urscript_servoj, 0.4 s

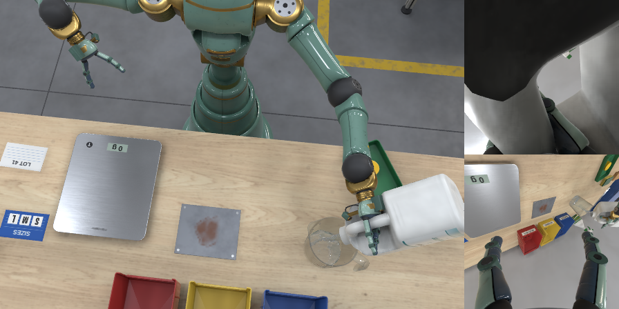R joints 72 94 -31 123 124 -75 -58, 309 -240 1201, 46 54 -70, -23 84 50, 83, tips 0 -50 96, 0 49 97. L joints 70 45 -34 64 15 -28 -19, 637 400 1194, 97 25 2, -19 80 -57, 0, tips 0 -16 94, 0 -19 104. Torso joints 403. Camera 790 113 2046, -35 -4 -94, -11 99 0
servoj([1.2517, 1.6436, -0.5436, 2.1478, 2.1629, -1.3094, -1.0188]) # right
rq_move(0) # right
set_thumb([0.000, -0.050, 0.096]) # right
set_index([0.000, 0.049, 0.097]) # right
servoj([1.2155, 0.7790, -0.5983, 1.1158, 0.2682, -0.4941, -0.3375]) # left
rq_move(255) # left
set_thumb([0.000, -0.016, 0.094]) # left
set_index([0.000, -0.019, 0.104]) # left
set_torso([0.403])

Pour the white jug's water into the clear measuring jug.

servoj([1.2514, 1.6448, -0.5443, 2.1482, 2.1636, -1.3084, -1.0198]) # right
servoj([1.2414, 0.7840, -0.6589, 1.1228, 0.2948, -0.5008, -0.4093]) # left
set_thumb([0.000, -0.041, 0.066]) # left
set_index([0.000, 0.023, 0.086]) # left
